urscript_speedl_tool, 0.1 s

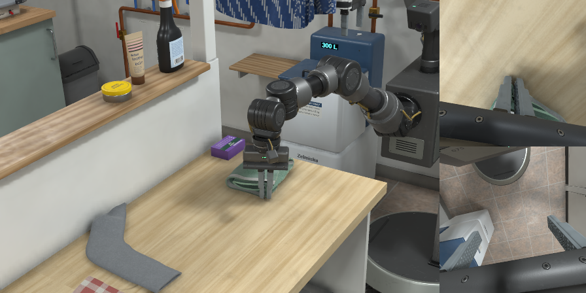R 425 673 2235, 0 100 0, -57 0 -82, 110. L 80 863 1467, -3 99 -10, -99 -2 13, 7. Camera 879, -2 44 90, 100 4 0

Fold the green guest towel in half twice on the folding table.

speedl(in_tool([0.000, 0.000, 0.000, 0.00, 0.00, 0.00]), a=5) # right
rq_move(0) # right
speedl(in_tool([0.001, 0.001, -0.010, 0.09, 0.01, 0.01]), a=5) # left
rq_move(237) # left
